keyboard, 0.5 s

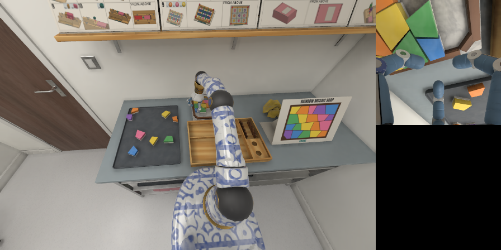R 60 673 686, -8 100 1, -70 -5 -72, 44, tips 0 -30 132, 27 15 133, -25 15 132. Base. Camera 745, 0 79 61, 100 0 0

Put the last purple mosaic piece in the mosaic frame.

> a103 f11 s18 k2 e43 l3 x1
